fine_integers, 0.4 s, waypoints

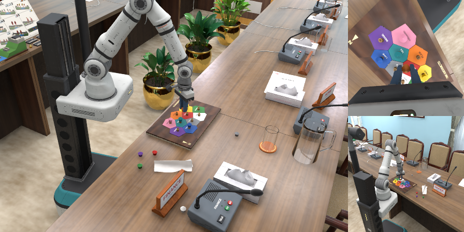R 485 57 88, 1 0 -100, -73 69 -1, 21. Base. Camera 780 -1366 1105, -19 78 -59, 97 26 3
48499,5660,8789,-12425,28804,-70,2105,0,0,0

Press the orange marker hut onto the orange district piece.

44768,7797,7180,-12448,28826,9,0,-3,0,2
